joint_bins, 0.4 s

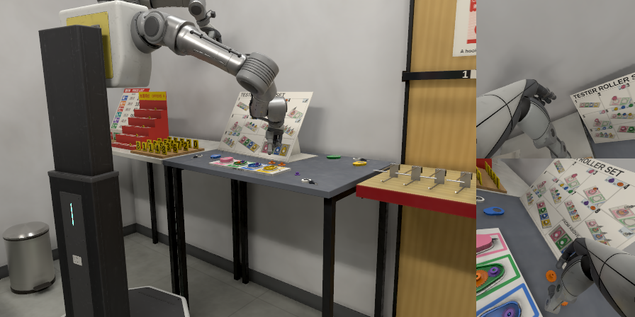R joints -3 68 -29 112 52 -34 19, 486 -434 901, -4 12 -99, 95 31 0, 23, tips 15 23 122, 17 78 124, 7 47 80, -11 44 71. L joints 114 37 -89 78 -95 72 -112, 675 -41 1347, 0 0 -100, -100 0 0, 104, tips 9 10 133, 25 -112 135, 7 -113 135, -11 -113 131. Torso joints 893. Base. Camera -953 -1142 1196, 84 51 -19, 51 -86 -3

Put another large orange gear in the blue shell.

142 118 121 110 133 128 120 57 128 128 128 128 128 128 128 128 128 128 128 128 128 128 128 128 128 128 128 255 128 128 128 128 128 128 128 128 128 128 128 128 127 128 128 128
